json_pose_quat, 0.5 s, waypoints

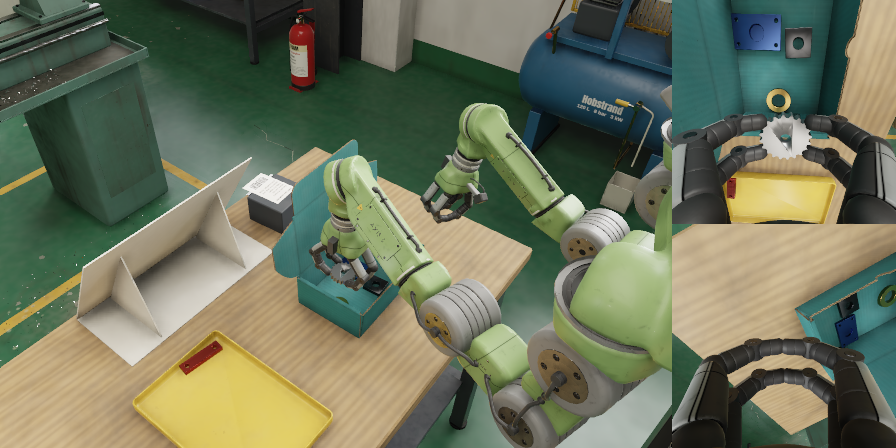R 500 -220 132, 17 14 -97, 39 90 20, 0, tips 19 -6 129, 18 4 130, -18 5 130, -18 -5 131. L 567 54 122, 4 1 -100, -100 -2 -4, 36, tips 19 27 131, 18 -25 130, -18 -25 130, -18 28 130. Base. Camera 67 713 1018, 46 -58 -67, -78 -62 0
{"right": {"position": [0.500, -0.220, 0.132], "rotation": [0.071, 0.209, 0.971, 0.088], "gripper": 0.000, "thumb": [0.019, -0.006, 0.129], "index": [0.018, 0.004, 0.130], "middle": [-0.018, 0.005, 0.130], "ring": [-0.018, -0.005, 0.131]}, "left": {"position": [0.567, 0.054, 0.122], "rotation": [0.015, -0.715, 0.699, -0.010], "gripper": 0.036, "thumb": [0.019, 0.027, 0.131], "index": [0.018, -0.025, 0.130], "middle": [-0.018, -0.025, 0.130], "ring": [-0.018, 0.028, 0.130]}, "base": [0.000, 0.000, 0.000]}

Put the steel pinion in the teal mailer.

{"right": {"position": [0.500, -0.221, 0.132], "rotation": [0.071, 0.209, 0.971, 0.089], "thumb": [0.019, 0.008, 0.120], "index": [0.018, -0.018, 0.114], "middle": [-0.018, -0.018, 0.113], "ring": [-0.018, 0.018, 0.114]}, "left": {"position": [0.582, -0.096, 0.107], "rotation": [0.005, -0.716, 0.698, -0.002], "gripper": 0.021, "thumb": [0.019, 0.020, 0.128], "index": [0.018, -0.013, 0.125], "middle": [-0.018, -0.013, 0.125], "ring": [-0.018, 0.015, 0.125]}}
